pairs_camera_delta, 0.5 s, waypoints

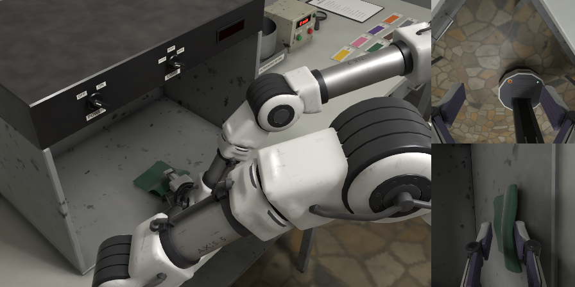R -121 101 1258, -39 -22 90, 33 88 35, 31. L -107 314 674, -1 75 66, -5 -66 75, 96. Camera 1800, 1 -75 -66

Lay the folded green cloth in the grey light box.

R: position x=+55 y=+12 z=-55 rotation rx=-0.4 ry=+0.2 rz=-0.4 grip=+28 | L: position x=+0 y=+0 z=-1
